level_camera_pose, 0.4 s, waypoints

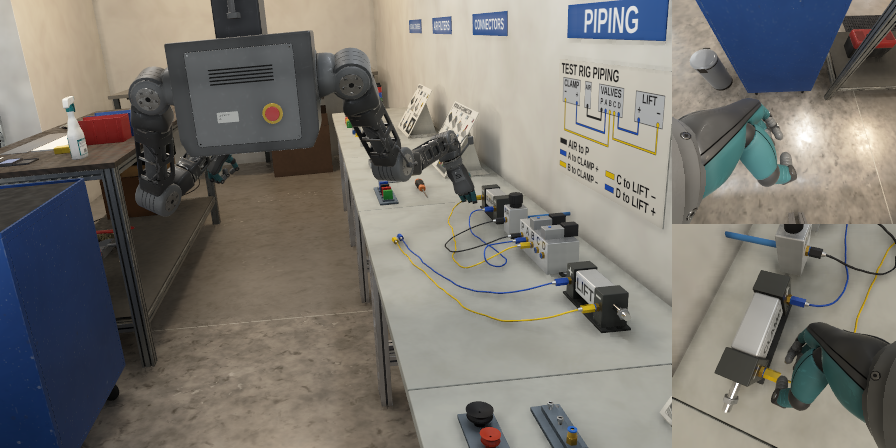R 423 590 1998, 39 72 57, 7 59 -80, 13, tips 18 28 106, 18 67 108, 6 43 75, -10 41 66. L -407 457 2004, 28 80 53, 84 -47 26, 13, tips 17 -27 106, 17 -67 108, 6 -44 74, -10 -41 66. Base. Camera 1447, -3 31 95, 100 9 0
R606648750539572557507559420013t500500500i500500500m500500500r500500500 L398614751528580553584453526013t500500500i500500500m500500500r500500500 B500500500

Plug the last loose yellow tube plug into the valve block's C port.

R589639734526574562546547425013 Li501500500
